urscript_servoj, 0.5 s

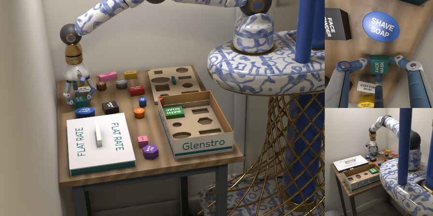R joints 10 74 9 47 -10 60 16, 687 -65 28, 0 0 -100, 95 -30 0, 44, tips 0 -29 147, 28 17 147, -25 14 147. Torso joints 594. Base. Camera 656 1690 959, -13 -86 -50, -98 18 -5
servoj([0.1683, 1.2916, 0.1620, 0.8217, -0.1762, 1.0392, 0.2745])
rq_move(176)
set_thumb([0.000, -0.029, 0.147])
set_index([0.028, 0.017, 0.147])
set_middle([-0.025, 0.014, 0.147])
set_torso([0.594])
set_base([0.000, 0.000, 0.0000])

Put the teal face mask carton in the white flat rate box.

servoj([0.1690, 1.2880, 0.1631, 0.8259, -0.1775, 1.0391, 0.2684])
rq_move(209)
set_thumb([0.000, -0.021, 0.145])
set_index([0.020, 0.012, 0.144])
set_middle([-0.016, 0.009, 0.143])
